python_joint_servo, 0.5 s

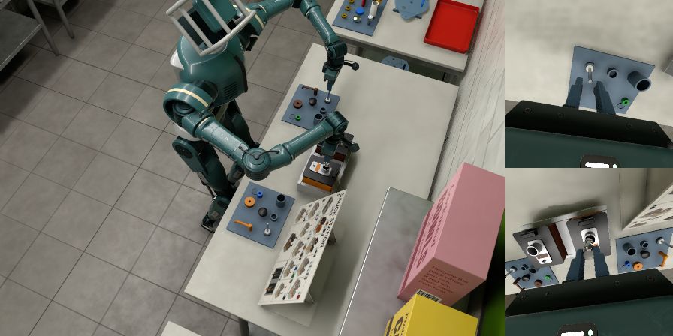R joints 88 21 -86 78 -93 93 57, 525 -79 224, 0 0 -100, 1 -100 0, 17. L joints 68 71 -83 109 -101 79 39, 402 343 115, 0 0 -100, 0 -100 0, 24. Torso joints 453. Base. Camera 664 -1018 1679, -22 46 -86, 91 41 -2
right.servo_j([1.533, 0.362, -1.499, 1.368, -1.619, 1.623, 0.996])
right.gripper.move(0.017)
left.servo_j([1.185, 1.234, -1.454, 1.909, -1.770, 1.378, 0.686])
left.gripper.move(0.024)
torso.move(0.453)
base.move(0.000, 0.000, 0.000)

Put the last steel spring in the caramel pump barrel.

right.servo_j([1.522, 0.373, -1.504, 1.379, -1.627, 1.613, 0.996])
right.gripper.move(0.000)
left.servo_j([1.175, 1.222, -1.459, 1.904, -1.781, 1.368, 0.695])
